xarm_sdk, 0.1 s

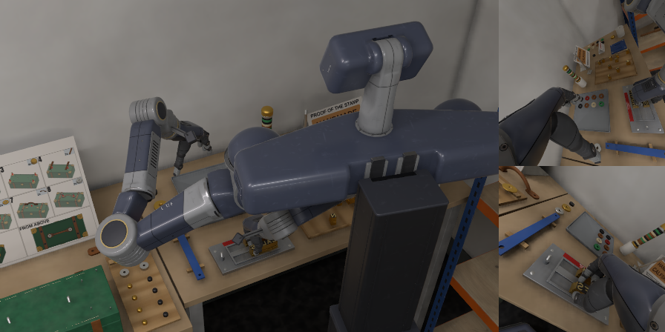R 304 162 844, 3 -1 -100, 98 22 3, 9, tips 15 30 124, 15 65 126, 7 44 65, -10 42 58, -22 41 52. L 403 301 1106, 0 0 -100, -63 78 0, 96, tips 15 12 123, 21 -106 124, 4 -106 125, -13 -107 122, -28 -104 102. Base. Camera -804 438 2147, 73 -17 -66, -23 -97 0
right.set_servo_cartesian([303.5, 162.3, 843.6, 178.5, 0.7, 102.6])
right.set_gripper_position(81)
right.move_thumb(15.4, 30.0, 124.2)
right.move_index(15.4, 64.6, 125.6)
right.move_middle(6.6, 43.6, 65.3)
right.move_ring(-9.7, 41.9, 57.6)
right.move_little(-22.0, 41.2, 52.1)
left.set_servo_cartesian([403.5, 301.4, 1105.6, 179.9, -0.3, -141.3])
left.set_gripper_position(850)
left.move_thumb(15.0, 12.0, 123.1)
left.move_index(21.1, -105.7, 124.2)
left.move_middle(4.0, -106.2, 125.3)
left.move_ring(-12.6, -106.9, 121.5)
left.move_little(-28.2, -104.4, 102.2)
base.move(0.0, 0.0, 0.0)

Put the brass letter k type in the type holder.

right.set_servo_cartesian([303.6, 162.5, 843.8, 178.5, 0.7, 102.6])
right.set_gripper_position(85)
right.move_thumb(15.5, 29.5, 124.2)
right.move_index(15.5, 63.8, 125.4)
right.move_middle(6.5, 43.5, 70.5)
right.move_ring(-9.7, 40.9, 63.6)
right.move_little(-22.0, 40.2, 56.1)
left.set_servo_cartesian([403.6, 301.2, 1105.6, 179.9, -0.3, -141.3])
base.move(0.0, 0.1, 0.0)
